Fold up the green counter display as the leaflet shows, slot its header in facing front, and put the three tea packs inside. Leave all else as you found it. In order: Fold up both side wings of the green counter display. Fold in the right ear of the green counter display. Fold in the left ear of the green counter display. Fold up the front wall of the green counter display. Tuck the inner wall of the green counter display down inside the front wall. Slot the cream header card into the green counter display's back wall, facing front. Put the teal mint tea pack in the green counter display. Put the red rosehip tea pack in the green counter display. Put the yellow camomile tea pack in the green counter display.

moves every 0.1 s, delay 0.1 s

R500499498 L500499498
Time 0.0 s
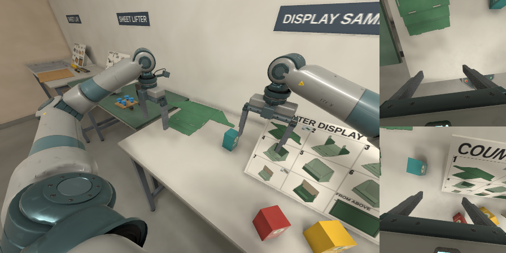C537 R565595349500600500578500437128e611550281 L461597384500600500578500437128e391565353 E539537

R500497498 L500497498
R500492498e498494501 L500492499e502495501
R500485499e498486501 L500485499e502487501
R500477499e498478501 L500477499e501478501
R500471498e497474501 L500470498e504478502
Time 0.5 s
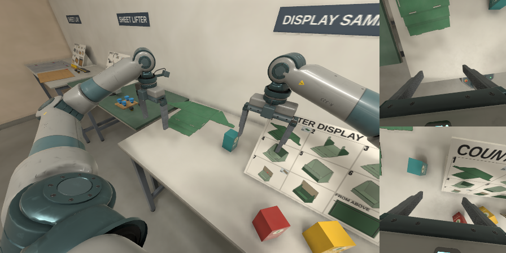C537 R565594349500600500578500437128e611549281 L461596384500600500578500437128e391565353 E539537

R500469498e497473501 L500468498e504476502
R500468498e498472502 L501468498e504475503
R500469499e498471501 L500469498e502473501
R500470498e498472501 L500470498e502473501
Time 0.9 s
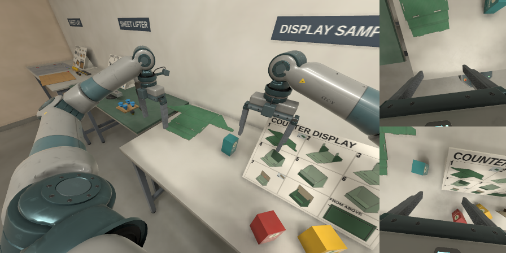C537 R565593349500600500578500437128e611549281 L461595384500600500578500437128e391565353 E539537

R500473498e498474501 L500472498e502475501
R500477498e498478501 L500476498e502478501
R500477499e498478501 L500476499e502479501
R500477499e498479501 L500477499e502480501
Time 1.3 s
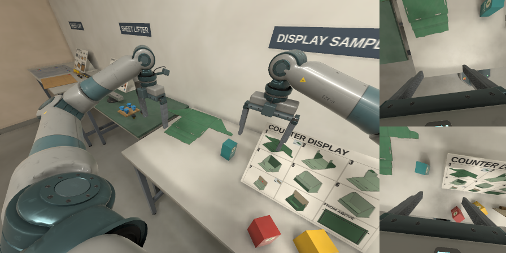C537 R565593349500600500578500437128e611548281 L461594384500600500578500437128e391564353 E539537

R500477498e498479501 L500477499e502480501
R500479498e498481501 L500479498e502481501
R500479498e498480502 L500478498e502481501
R500477498e498479501 L500477498e502479501
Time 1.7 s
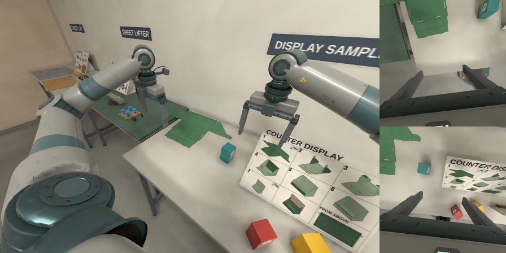C537 R565592349500600500578500437128e611548281 L461594384500600500578500437128e391564353 E539537

R500477498e498479501 L501477498e502480501
R500479498e499480501 L500479498e501480501
R501483498e499482501 L500483498e500480499
Le499486499
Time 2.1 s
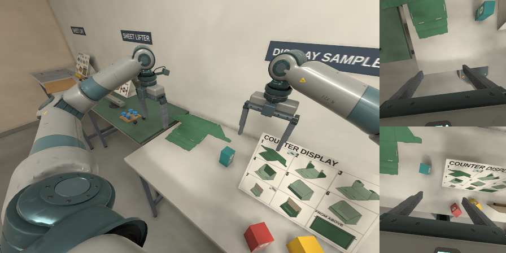C537 R565593349500600500578500437128e611548281 L461595384500600500578500437128e391564353 E539537

hold
hold
R500498499 L501498499
hold
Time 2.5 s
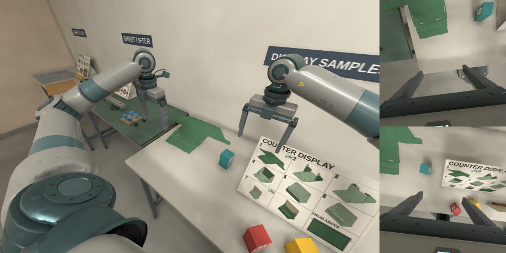C537 R565595349500600500578500437128e611550281 L461597384500600500578500437128e390565352 E539537

hold
hold
B500502500
R500499498 B502507501
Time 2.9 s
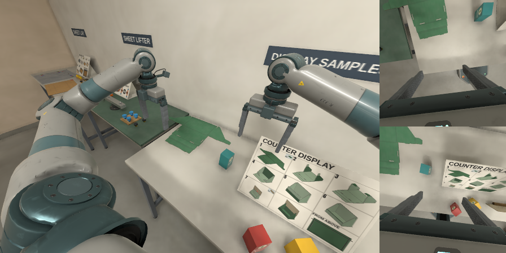C537 R565595349500600500578500437128e611550281 L461597384500600500578500437128e391565353 E539537

B504514501
B506522502
B507529502
B509536503
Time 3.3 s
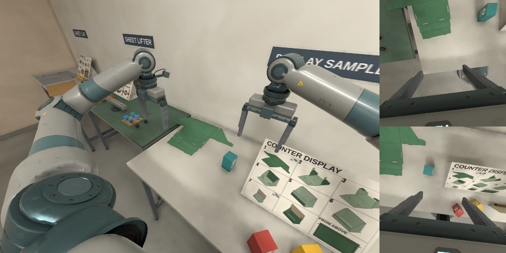C537 R565595350500600500578500437128e611550280 L461596384500600500578500437128e391565352 E539537

B511542504
B513548504
B513552504
B514556504
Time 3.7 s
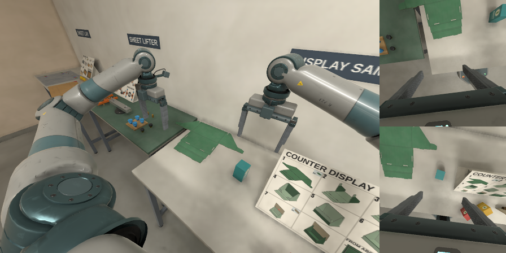C537 R565595349500600500578500437128e612550279 L461597384500600500578500437128e392565351 E539537

B515559505
B516561505
B516562506
B516563506
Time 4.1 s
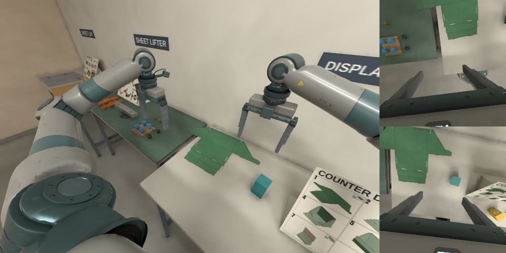C537 R565595349500600500578500437128e613550278 L461597384500600500578500437128e393565350 E539537

B515562505
B515559505
B514556505
B514553504
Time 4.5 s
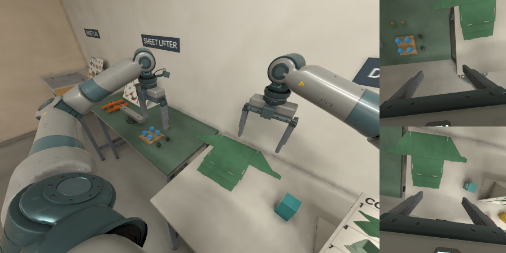C537 R565595349500600500578500437128e613550277 L461597384500600500578500437128e393565350 E539537

B513549504
B511544504
B509537503
B508531502
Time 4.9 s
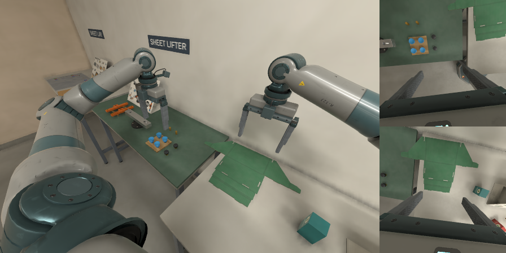C538 R565595349500600499578500437128e613550278 L461597383500600500578500437128e393565350 E539537

B506524502
B504516502
B502508501
hold
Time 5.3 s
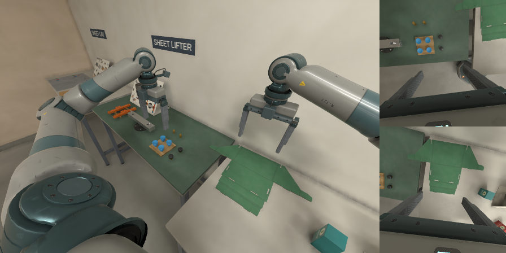C538 R566595348500600500578500437128e612550279 L462597383500600500578500437128e392565352 E539537

hold
hold
hold
hold
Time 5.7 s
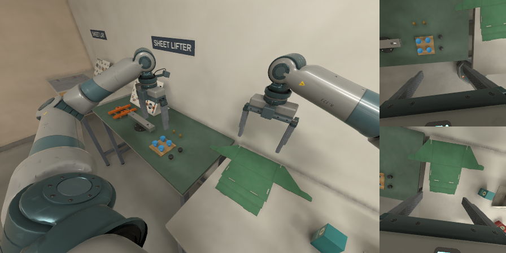C537 R565595349500600500578500437128e611550281 L461596384500600500578500437128e390565353 E539537

hold
hold
hold
hold
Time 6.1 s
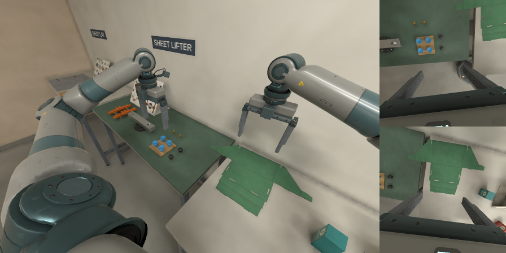C537 R565595349500600500578500437128e611550280 L461597384500600500578500437128e391565352 E539537

hold
hold
hold
E492501
E470505
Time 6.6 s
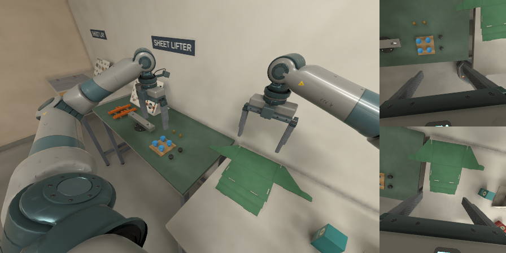C537 R565595349500600500578500437128e611550281 L461597384500600500578500437128e391565352 E539537

E437510
E404515
E380519
E369520
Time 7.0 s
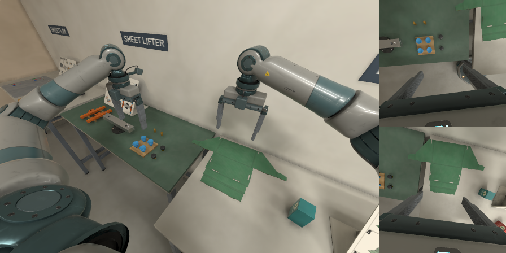C539 R538594360500600500589500455128e597549303 L429596372500600500589500455128e367564327 E527539

E374520
E395516
E429511
hold
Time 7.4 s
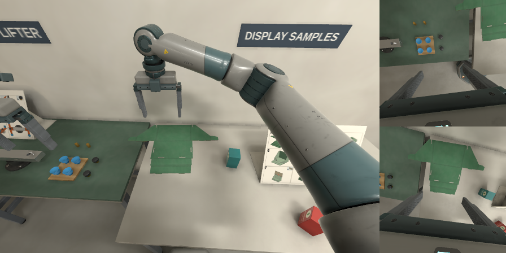C544 R466592362500600500600500506128e546547343 L366594317500600500600500506128e335562246 E496544

hold
hold
hold
hold
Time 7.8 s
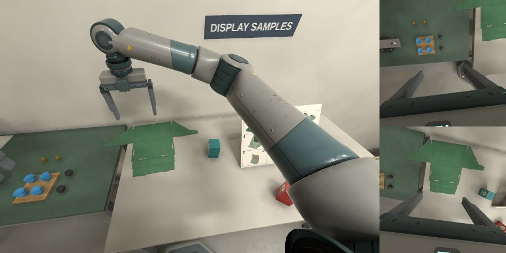C545 R449592357500600500598500519128e531547348 L355594299500600500598500519128e335562225 E489545

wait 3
R501499497499500501500
R499500495498500502500
R497501492497500503500e500501500
R494501489495501505500e502501501
R492501485493501506500e504500501 Le500502502
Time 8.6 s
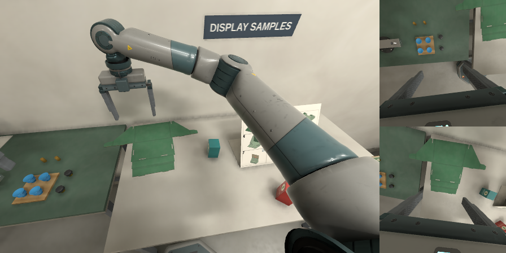C545 R448592356499600498598502519128e531547348 L355594299500600500598500519128e335562225 E489545

R490500481491502508500e506501501
R489500477489502509500e507502502 Le500505504
R486497474488503511500e509502502
R484495471486504512500e510502503 Le500498501
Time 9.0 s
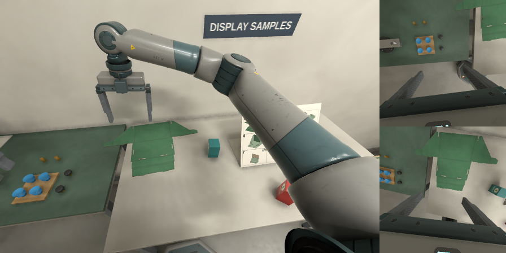C545 R444592350491599489598511517128e533546349 L355593299500600500598500519128e335562225 E489545

R483494467483505513500e512504503
R483489465481506514500e514505503
R482485463478507514500e514505503 Le500501501
R481480462476509515500e516506503
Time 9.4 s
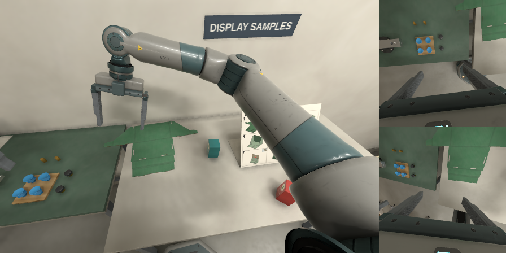C545 R438591340476593473596527508128e538547350 L355593299500600500598500519128e335562225 E489545

R480473463474511515500e517505503 Le500498500
R480468464472513515500e519506503
R481461467470514514500e519506503 Le500498500
R482456472467516513500e519507503
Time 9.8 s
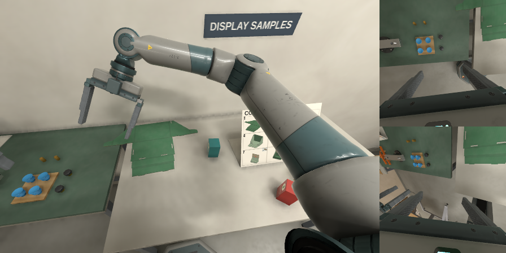C545 R431583328457577453590543487128e544548351 L355593299500600500598500519128e335561225 E489545

R482450479465518512500e521507503 Le500499500
R483448487462520511500e522508502
R485446496461521509500e523508502 Le500506503
R487446506459523507500e522507501
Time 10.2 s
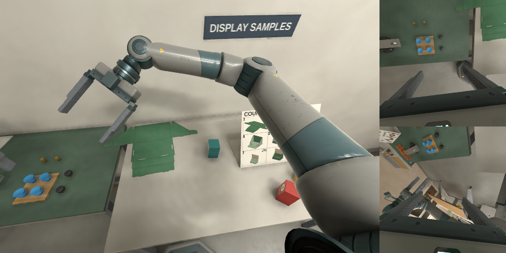C545 R425569320437548439578543453128e551550352 L355594299500600500598500519128e334562224 E489545

R489448515457524504500e523508501 Le500502502
R491454525455524502500e522508500 Le500501501
R493461533453524499500e521508500 Le500500502
R495470541452524496500e520507500 Le500499502
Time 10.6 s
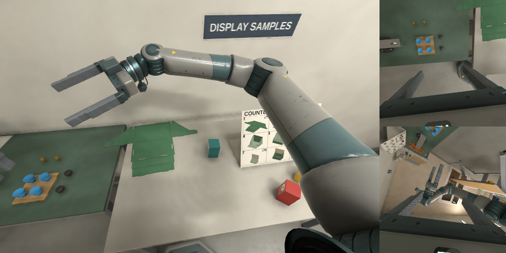C545 R420551324419515444558515420128e559551352 L355594299500600500598500519128e334562225 E489545

R497481546451524493500e519507499 Le500499502
R499493549450523491500e518506500
R501505550449522489500e516504500 Le500504503
R504516549449521488500e515504499 Le500505503
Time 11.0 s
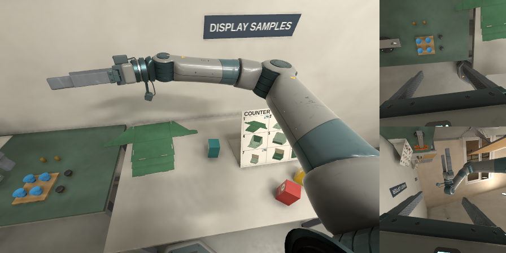C545 R418544338406495466533463413128e566552352 L355594299500600500598500519128e334561224 E489545

R507528548449521486500e515503499
R511538546449521485500
R515547543449522483500
R521555539450523482500e514498498
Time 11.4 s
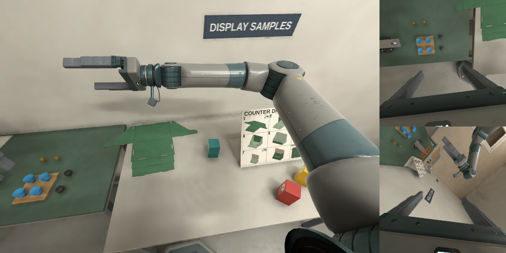C545 R419552355400498493506416446128e572553351 L355594299500600500598500519128e334561224 E489545

R527559534452524480500e514495498 Le500502502
R534563529454525479500
R541564524456525477500
R547560518460526476500e513481497
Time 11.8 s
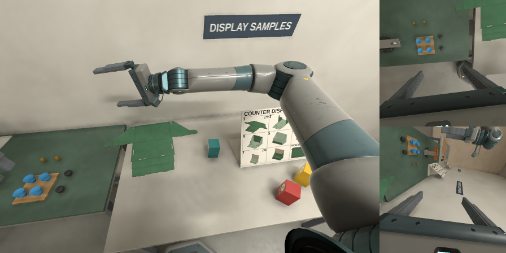C545 R427571368404522515478402503128e577552351 L355594299500600500598500519128e334561224 E489545

R553553512464526475500e511479497
R557545506469524475500e509481497
R559536501473523476500e509478496 Le501503505
R560528496476521476500e509478496
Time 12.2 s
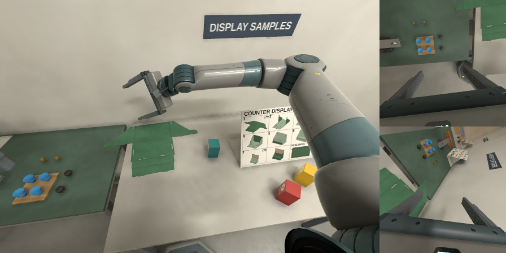C545 R443590373420555524463423552128e582547350 L355594299500600500598500519128e334561224 E489545

R560521492479520477500e507479496
R560515489481518477500
R559511486484516478500
R558506483485515479500
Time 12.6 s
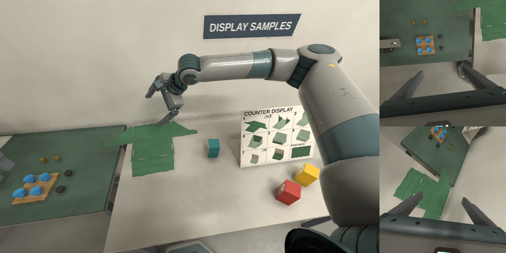C545 R463599372444580523462451579128e586540348 L355594299500600500598500519128e334562224 E489545

R555503481486514480500e505484496
R552499480487512481500e505485496
R549496480489511482500e503489497
R546494481490510484500e504487496
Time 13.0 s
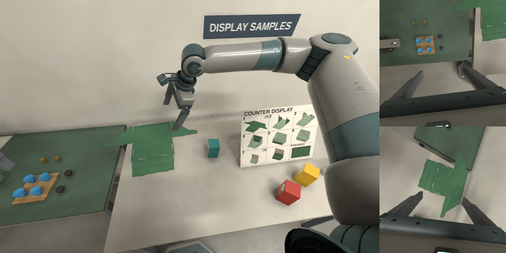C545 R482601366467593515468474591128e588534346 L355594299500600500598500519128e334562224 E489545

R542493481491509485500e503490497
R538492483492507486500
R533491484494506488500
R529492486495505490500
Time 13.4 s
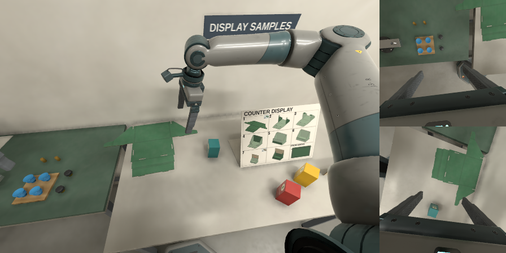C545 R496599359486599507475490596128e591530345 L355594299500600500598500519128e334562224 E489545

R524492487496504491500
R520493489496503493500
R515494492497502494500
R511496494
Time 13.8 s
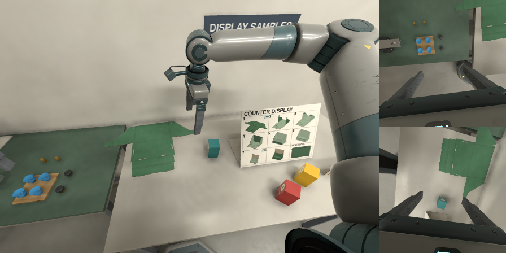C545 R505597355497600502480497598128e592527344 L355594299500600500598500519128e334562224 E489545

R507498497499501498500
hold
hold
hold
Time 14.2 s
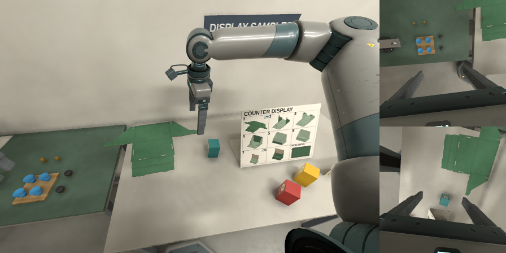C545 R507596354500600500481500598128e592526343 L355594299500600500598500519128e334562224 E489545

hold
hold
R502499498
R502498498
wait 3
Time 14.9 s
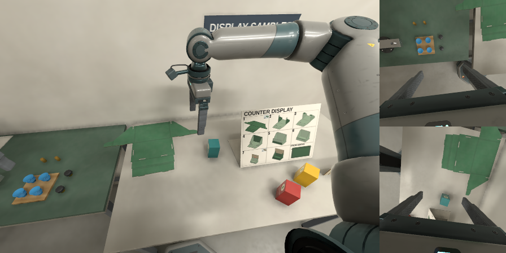C545 R507596354500600500481500598128e592526343 L355594299500600500598500519128e334562224 E489545

R501506508 L504503507500504500500
R501515518 L507507515500509500500e502510521
R501527533 L511514528500515500500e503512531
R500535545 L513519538500520500500e504511536
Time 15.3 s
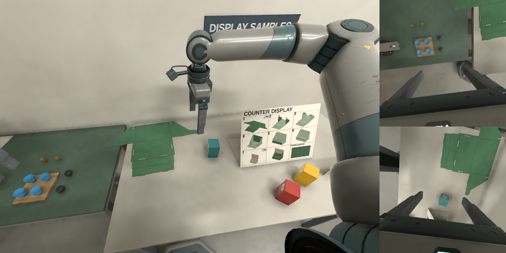C545 R507599358500600500481500598128e592527344 L356595302500600500599500514128e334563227 E489545

R500540551 L515522544500523500500e506508542
R500541553 L516523545501524500500e507505541
R500542553 L516523545501524501500e507500539
R501542553501500500500 L517523544501524501500e508497539
